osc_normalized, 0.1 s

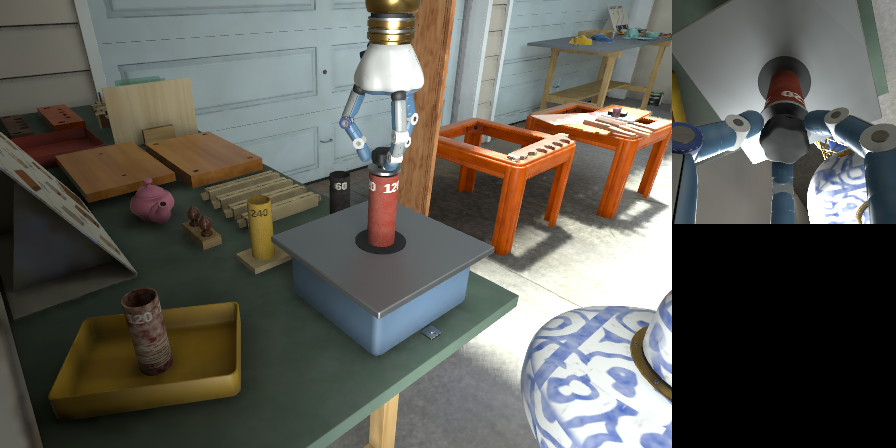R 475 104 144, 0 0 -100, -81 -59 0, 36, tips 0 -26 146, 22 13 146, -22 11 147. Camera 39 538 357, 69 -55 -47, -62 -78 0

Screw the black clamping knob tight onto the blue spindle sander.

[0.000, -0.002, 0.003, 0.000, 0.002, 0.321, 0.48, 0.000, 0.000, 0.000, 0.006, 0.001, 0.001, 0.000, 0.000, 0.000]
